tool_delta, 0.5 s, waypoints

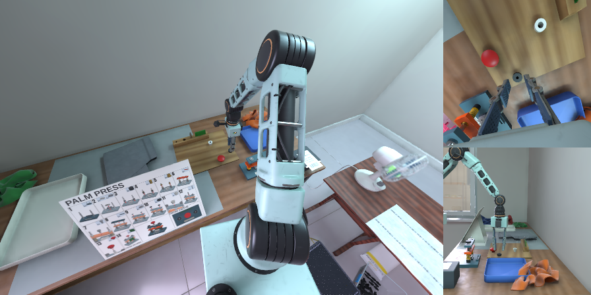R 55 670 558, 0 100 0, -21 0 98, 38. Base. Camera 736, 0 78 63, 100 0 0

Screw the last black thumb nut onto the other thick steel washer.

R501500532500500496500
